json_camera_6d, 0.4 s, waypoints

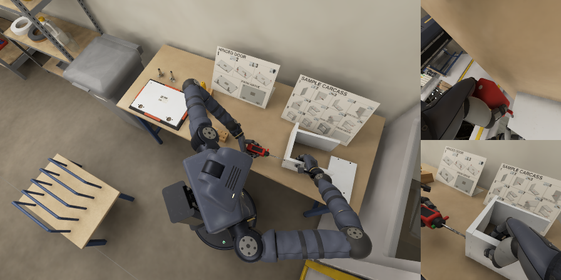R 474 125 1170, -25 20 95, 30 -91 28, 9, tips 13 32 124, 20 56 125, 3 56 125, -13 55 121, -28 53 109. L 279 65 1242, 92 33 -23, 24 -91 -35, 26, tips 40 -28 121, 18 -74 125, 3 -65 123, -12 -65 121, -28 -67 109. Base. Camera 1282, -11 -40 -91
{"right": {"position": [0.474, 0.125, 1.170], "rotation": [-0.920, -0.354, -0.166, 0.301, -0.913, 0.276], "gripper": 0.009, "thumb": [0.013, 0.032, 0.124], "index": [0.020, 0.056, 0.125], "middle": [0.003, 0.056, 0.125], "ring": [-0.013, 0.055, 0.121], "little": [-0.028, 0.053, 0.109]}, "left": {"position": [0.279, 0.065, 1.242], "rotation": [0.323, -0.261, 0.910, 0.239, -0.907, -0.346], "gripper": 0.026, "thumb": [0.040, -0.028, 0.121], "index": [0.018, -0.074, 0.125], "middle": [0.003, -0.065, 0.123], "ring": [-0.012, -0.065, 0.121], "little": [-0.028, -0.067, 0.109]}, "base": [0.000, 0.000, 0.000]}

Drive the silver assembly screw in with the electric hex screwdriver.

{"right": {"position": [0.462, 0.130, 1.184], "rotation": [-0.916, -0.357, -0.184, 0.296, -0.909, 0.293], "gripper": 0.000, "thumb": [0.022, 0.079, 0.096], "index": [0.020, 0.030, 0.111], "middle": [0.005, 0.042, 0.118], "ring": [-0.012, 0.048, 0.119], "little": [-0.027, 0.051, 0.108]}, "left": {"position": [0.290, 0.068, 1.235], "rotation": [0.340, -0.255, 0.905, 0.235, -0.909, -0.344], "gripper": 0.011, "thumb": [0.024, -0.068, 0.102], "index": [0.020, -0.043, 0.116], "middle": [0.004, -0.056, 0.121], "ring": [-0.012, -0.065, 0.122], "little": [-0.028, -0.067, 0.109]}, "base": [0.000, 0.000, 0.000]}
